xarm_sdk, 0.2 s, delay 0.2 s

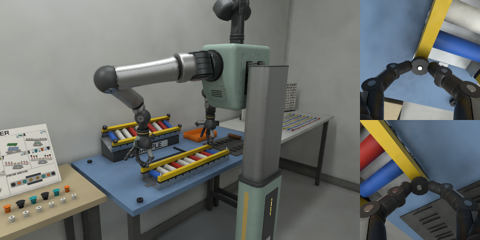R 331 -173 86, 0 0 -100, 86 -51 0, 20, tips 0 -20 145, 23 99 132, 0 18 146, -23 98 133. L 332 328 86, 0 0 -100, -97 -24 0, 20, tips 0 20 145, 23 -99 132, 0 -18 146, -23 -99 132. Base. Camera -609 982 579, 70 -67 -23, -69 -72 0
right.set_servo_cartesian([331.5, -172.6, 86.1, -179.7, 0.0, 59.1])
right.set_gripper_position(137)
right.move_thumb(0.0, -20.4, 145.1)
right.move_index(23.0, 99.1, 132.3)
right.move_middle(0.0, 17.6, 146.1)
right.move_ring(-23.0, 98.1, 132.9)
left.set_servo_cartesian([332.2, 327.7, 86.1, -180.0, 0.2, -76.1])
left.set_gripper_position(136)
left.move_thumb(0.0, 19.8, 144.8)
left.move_index(23.0, -98.7, 132.2)
left.move_middle(0.0, -18.1, 146.1)
left.move_ring(-23.0, -99.3, 131.8)
base.move(0.0, 0.0, 0.0)

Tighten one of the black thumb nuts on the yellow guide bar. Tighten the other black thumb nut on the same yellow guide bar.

right.set_servo_cartesian([331.7, -172.6, 86.3, -179.7, 0.1, 9.5])
right.set_gripper_position(31)
right.move_thumb(0.0, 3.8, 134.0)
right.move_index(23.0, 90.3, 139.7)
right.move_middle(0.0, -15.6, 128.9)
right.move_ring(-23.0, 89.1, 139.7)
left.set_servo_cartesian([332.3, 327.7, 86.1, -180.0, 0.1, -126.8])
left.set_gripper_position(31)
left.move_thumb(0.0, -3.0, 134.4)
left.move_index(23.0, -88.4, 139.5)
left.move_middle(0.0, 15.0, 129.0)
left.move_ring(-23.0, -89.5, 139.7)
base.move(0.1, -0.1, 0.0)
